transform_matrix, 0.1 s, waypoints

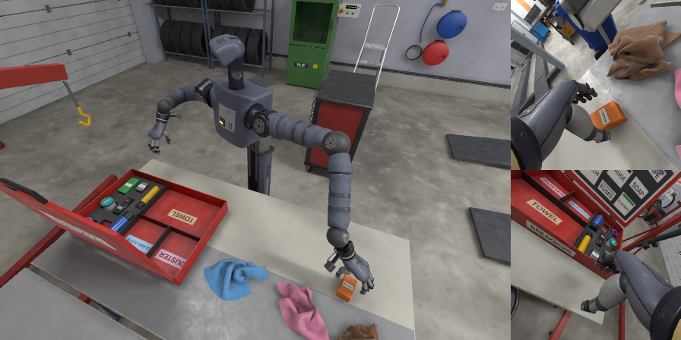R 364 -280 183, 0 0 -100, 92 39 0, 79, tips 15 -1 124, 21 94 126, 4 94 125, -13 95 122, -27 93 108. L 221 819 86, 0 -1 -100, 19 -98 1, 78, tips 15 0 125, 21 -93 126, 4 -93 125, -13 -94 122, -28 -94 107. Base. Camera 737 840 982, -52 -53 -67, -72 69 1
right matrix: -0.389 0.921 -0.003 0.364 0.921 0.389 0.000 -0.280 0.001 -0.002 -1.000 0.183; gripper: 0.079; thumb: 0.015 -0.001 0.124; index: 0.021 0.094 0.126; middle: 0.004 0.094 0.125; ring: -0.013 0.095 0.122; little: -0.027 0.093 0.108
left matrix: 0.982 0.188 0.000 0.221 0.188 -0.982 -0.006 0.819 -0.001 0.006 -1.000 0.086; gripper: 0.078; thumb: 0.015 0.000 0.125; index: 0.021 -0.093 0.126; middle: 0.004 -0.093 0.125; ring: -0.013 -0.094 0.122; little: -0.028 -0.094 0.107
base: 0.000 0.000 0.000

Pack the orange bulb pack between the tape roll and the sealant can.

right matrix: -0.401 0.916 -0.002 0.364 0.916 0.401 0.002 -0.280 0.002 -0.001 -1.000 0.183; gripper: 0.080; thumb: 0.015 0.001 0.124; little: -0.028 0.096 0.107
left matrix: 0.983 0.185 0.001 0.222 0.185 -0.983 -0.002 0.819 0.000 0.002 -1.000 0.087; gripper: 0.077; thumb: 0.015 -0.001 0.125
